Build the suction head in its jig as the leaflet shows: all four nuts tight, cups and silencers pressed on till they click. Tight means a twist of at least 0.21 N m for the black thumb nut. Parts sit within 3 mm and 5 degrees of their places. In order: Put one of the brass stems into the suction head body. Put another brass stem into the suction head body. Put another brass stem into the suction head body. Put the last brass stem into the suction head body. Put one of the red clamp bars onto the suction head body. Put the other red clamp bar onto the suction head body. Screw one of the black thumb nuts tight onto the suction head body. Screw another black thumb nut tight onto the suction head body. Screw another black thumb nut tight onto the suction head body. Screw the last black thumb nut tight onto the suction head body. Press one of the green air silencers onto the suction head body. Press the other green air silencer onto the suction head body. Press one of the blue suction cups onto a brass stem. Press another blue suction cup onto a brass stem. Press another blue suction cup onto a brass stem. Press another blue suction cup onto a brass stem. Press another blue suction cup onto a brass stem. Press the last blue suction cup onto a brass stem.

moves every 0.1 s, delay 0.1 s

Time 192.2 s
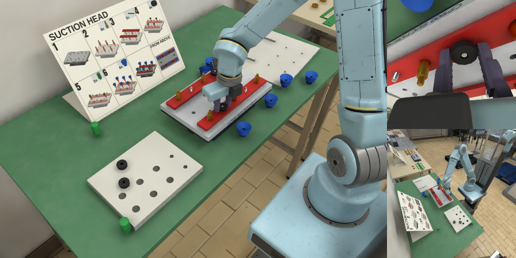C547 R523670427499600500416499446030e573557408

hold
hold
R501500499500507500500
R501500498500519500500
R501501496500533500500
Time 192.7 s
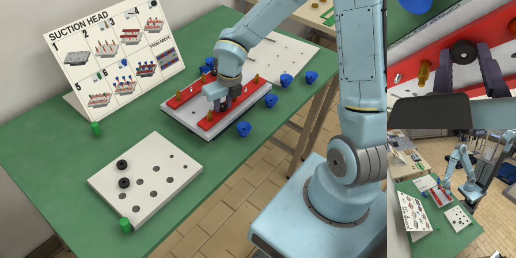C547 R523670427499600500412499453029e573556408

R501501494500546500500
R500501493499553500500
R499501493500555500500
R497501493500554500500
R496501494500555501500
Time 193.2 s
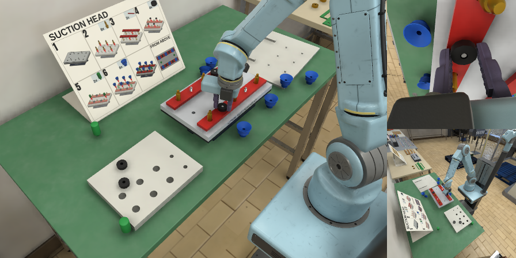C547 R523670424500600500409500541029e568554401

R494501495500555501500
R493501496500555500500
R493500498500554500500
R492500499500554500500
R492501501500555500500
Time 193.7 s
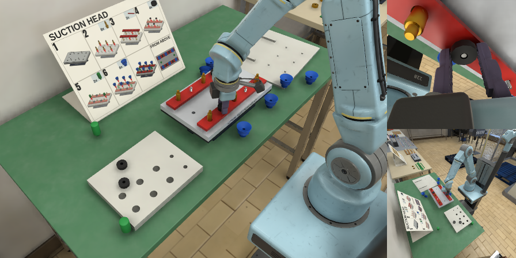C547 R521670422500600500479500598029e562553394

R492501502500555500500
R493501504500555501500
R494500505500555501500
R495500506499554500500
R496501507499555500500
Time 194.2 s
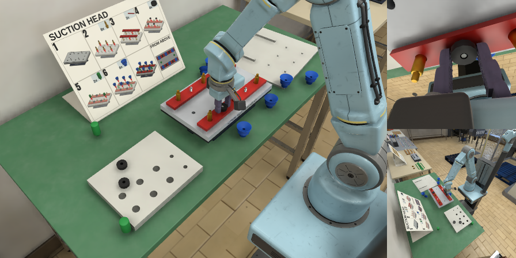C547 R517670423500600500574500568029e555554389

R498501508500555500500
R500501508500554500500
R501501508500555500500
R503501507500556500500
R504501507499555500500
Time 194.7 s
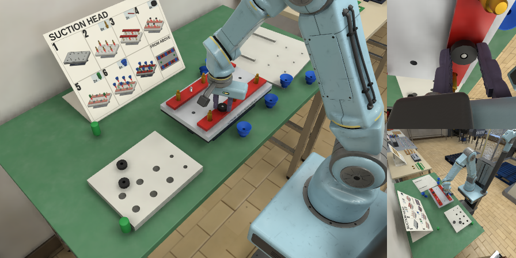C547 R517670427500600500592500460029e549556385

R506501506499554500500
R507501504500555500500
R507501503499555499500
R508501501499555499500e483506486
R508501500499555499500
